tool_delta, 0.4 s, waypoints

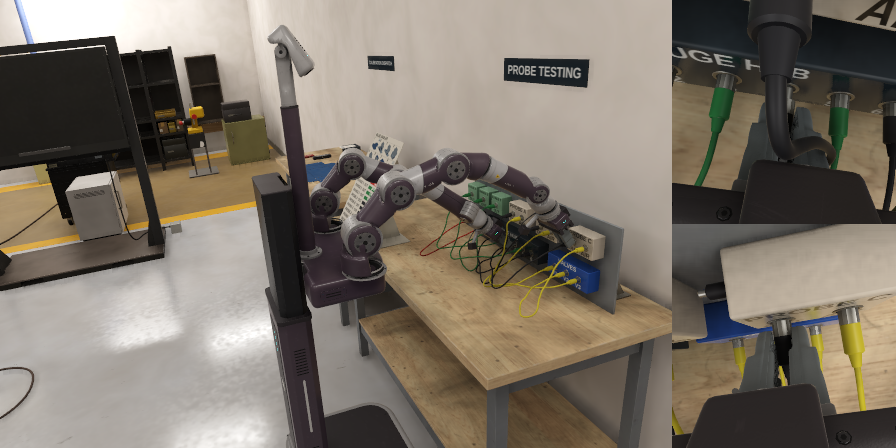R 644 658 1397, 53 83 16, 29 0 -96, 13. L 550 773 1664, 69 70 20, 28 -1 -96, 13. Base. Camera 867, -4 35 93, 99 10 0

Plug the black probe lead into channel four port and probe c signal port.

R498500499500500500487 L503499501501500500487 B500500500
